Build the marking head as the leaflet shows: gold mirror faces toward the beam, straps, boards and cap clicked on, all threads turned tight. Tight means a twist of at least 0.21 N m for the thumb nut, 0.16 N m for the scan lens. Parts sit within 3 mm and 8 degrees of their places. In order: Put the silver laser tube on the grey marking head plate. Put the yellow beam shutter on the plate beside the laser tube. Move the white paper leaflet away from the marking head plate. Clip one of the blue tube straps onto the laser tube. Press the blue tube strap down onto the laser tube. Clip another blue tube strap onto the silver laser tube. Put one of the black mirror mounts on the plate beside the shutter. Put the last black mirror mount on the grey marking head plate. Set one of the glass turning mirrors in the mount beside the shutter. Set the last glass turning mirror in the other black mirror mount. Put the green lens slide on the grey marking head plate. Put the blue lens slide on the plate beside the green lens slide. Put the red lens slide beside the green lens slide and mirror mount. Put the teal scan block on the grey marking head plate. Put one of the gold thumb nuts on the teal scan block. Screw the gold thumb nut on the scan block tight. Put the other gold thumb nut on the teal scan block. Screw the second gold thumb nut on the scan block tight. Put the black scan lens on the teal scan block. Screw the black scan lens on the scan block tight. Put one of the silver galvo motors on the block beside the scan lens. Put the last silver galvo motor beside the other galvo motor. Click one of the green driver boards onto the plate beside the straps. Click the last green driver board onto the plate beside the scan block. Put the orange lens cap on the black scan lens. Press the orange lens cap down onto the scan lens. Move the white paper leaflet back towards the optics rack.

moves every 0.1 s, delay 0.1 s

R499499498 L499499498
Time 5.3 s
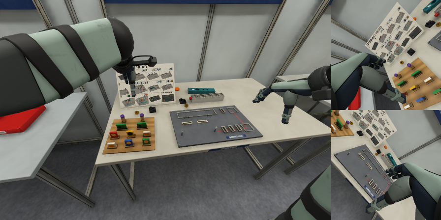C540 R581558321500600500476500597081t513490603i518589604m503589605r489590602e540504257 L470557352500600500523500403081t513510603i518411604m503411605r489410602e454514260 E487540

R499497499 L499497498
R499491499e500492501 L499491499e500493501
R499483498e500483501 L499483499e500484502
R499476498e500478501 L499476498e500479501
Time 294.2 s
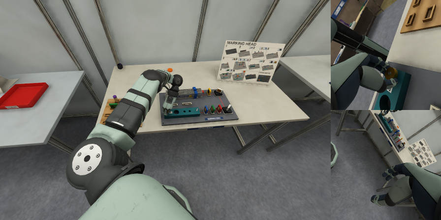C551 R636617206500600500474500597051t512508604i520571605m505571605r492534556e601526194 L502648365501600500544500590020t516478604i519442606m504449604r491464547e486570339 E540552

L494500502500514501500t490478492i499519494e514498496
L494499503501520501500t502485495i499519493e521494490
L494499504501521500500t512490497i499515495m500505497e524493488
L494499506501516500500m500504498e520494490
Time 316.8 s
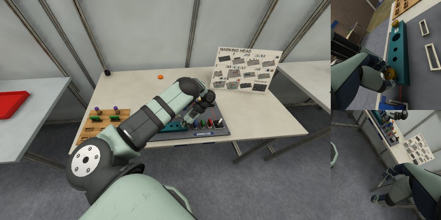C551 R636617205500600500474500597051t512508604i520571605m505571605r492534556e601526194 L530647342493600503574503567022t513479605i520443605m504446604r492464547e515564320 E540552

Lt500501500m500499500
L498500500500496499500t500503500i500496500m500496500
L498500499500486499500t500507500i500493500m500491501r500501503
L498499499500473499500t500508500i501492500m501489501r500502505
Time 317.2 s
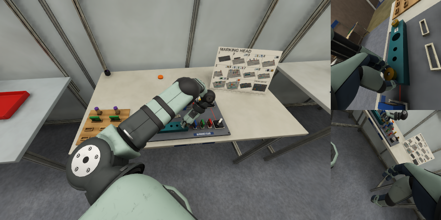C551 R636617205500600500474500597051t512508604i520571605m505571605r492534556e601526194 L530648342494600503573503568026t513481605i519441605m504444604r492464547e515564321 E540552

L497499500500457499500t500505500i500496500m501493501r500502505
L497499500500446499500r500501505
L498499500500443500500
L498499500500442499500
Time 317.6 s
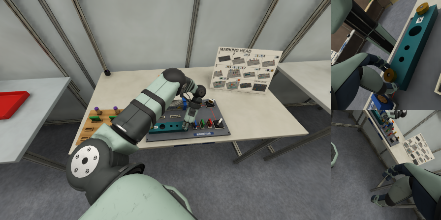C552 R636617205500600500474500597051t512508604i520571605m505571605r492534556e601526194 L529648342494600499524502597041t512487605i519434606m505434606r492467553e504561329 E540552

L498500499500442499500
L498500499501442499500i501500500r500500501e470471505
L498499500501443499500
L498499501501442499500
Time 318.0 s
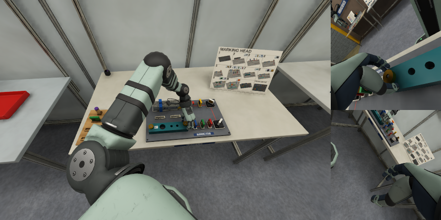C552 R637617205500600500474500597051t512508604i520571605m505571605r492534556e602526193 L530648342497600495442502582041t512488605i520434606m505434606r492467555e491549333 E540552

L498499501501442500500
L499499500501442500500
L500499499501442500500
L499500499501445500500
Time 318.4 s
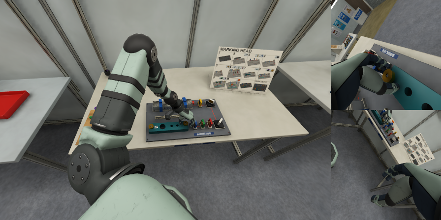C552 R637616205500600500474500597051t512508604i520571605m505571605r492534556e602526193 L530647342501600495400501509041t512488605i520434606m505434606r492467556e482538331 E540552

L499499500501451500500
L499499501501457500500
L499499501501460500500
L500499500501461500500
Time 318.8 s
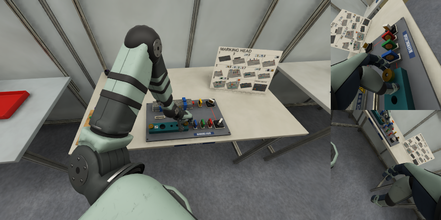C552 R637617205500600500474500597051t512508604i520571605m505571605r492534556e602526194 L530647342503600497420500440041t512488605i520434606m505434606r492467556e488533326 E540552

L500499500501462500500
L500499500500461501500
L499500500500457501500
L500500500500452501500
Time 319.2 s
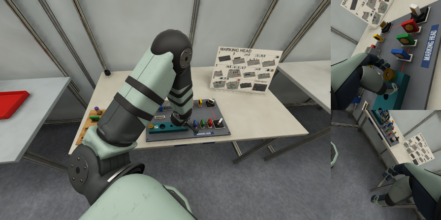C551 R637617205500600500474500597051t512508604i520571605m505571605r492534556e601526194 L529647342503600499464500407041t512488605i520434606m505434606r492467556e505532314 E540552

L500500500500447501500
L499500500500443501500
L499500500500441501500
L499500499500441500500
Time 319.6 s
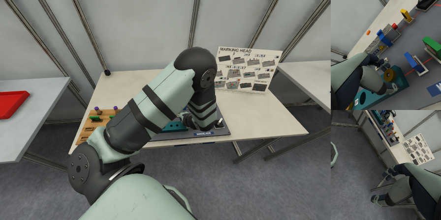C551 R637617206500600500474500597051t512508604i520571605m505571605r492534556e601526194 L529647343502600501537500407041t512488605i520434606m505434606r492467556e516537306 E540552

L499500499499442500500
L498500500499442500500
L498500500499442500500
L498501500499442500500
